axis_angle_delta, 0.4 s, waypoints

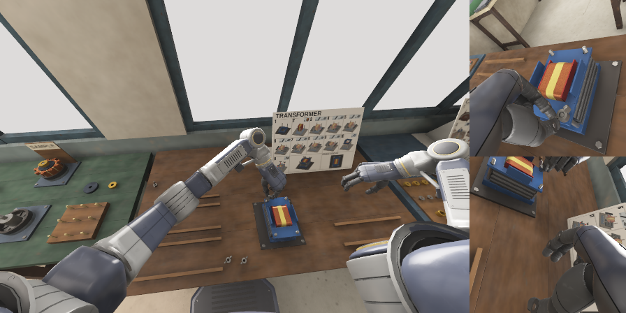R 345 -490 937, 0 0 -100, 36 93 0, 60, tips 15 9 124, 24 84 125, 6 85 125, -10 41 66, -22 39 59. L 375 -173 898, -9 0 -100, 74 67 -7, 0, tips 17 -40 124, 17 -54 125, 6 -45 63, -10 -43 56, -22 -42 51. Base. Camera 110 -10 1455, 65 -7 -76, -10 -99 0

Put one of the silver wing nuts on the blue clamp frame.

right position: 0.0 0.0 0.0; gripper: 6.0; thumb: 0.0 0.0 0.0; index: 0.0 0.0 0.0; middle: 0.0 0.0 0.0; ring: 0.0 0.0 -0.1; little: 0.0 0.0 -0.1
left position: -0.4 -0.4 0.0; rotation: 0.01 0.01 -1.00 18.3; gripper: 0.0; thumb: -0.2 -1.0 -0.4; index: 0.1 1.0 -0.3; middle: 0.0 0.0 0.0; ring: 0.0 0.0 0.0; little: 0.0 0.0 0.0
base: 0.0 0.0 0.0
